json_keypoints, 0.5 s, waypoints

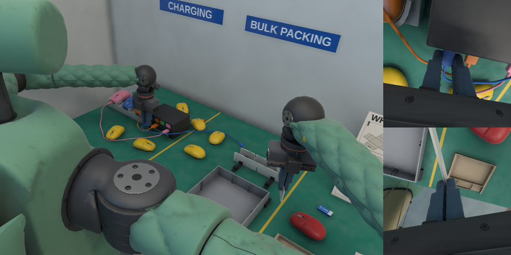R 381 -488 200, 0 0 -100, 21 -98 0, 1. L 709 83 48, -1 1 -100, -30 -95 0, 15. Base. Camera -251 -451 750, 79 27 -55, 35 -93 4
{"right": {"points": [381.1, -488.8, 319.7, 378.9, -477.9, 199.7, 383.4, -498.8, 199.6]}, "left": {"points": [710.2, 82.6, 168.3, 703.6, 66.6, 48.3, 714.1, 99.9, 48.3]}, "base": [0.0, 0.0, 0.000]}

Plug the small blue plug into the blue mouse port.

{"right": {"points": [381.0, -488.9, 319.6, 379.1, -478.7, 199.7, 383.3, -498.2, 199.6]}, "left": {"points": [709.6, 82.9, 166.5, 706.0, 73.7, 46.5, 711.9, 92.8, 46.5]}, "base": [0.1, -0.1, -0.001]}
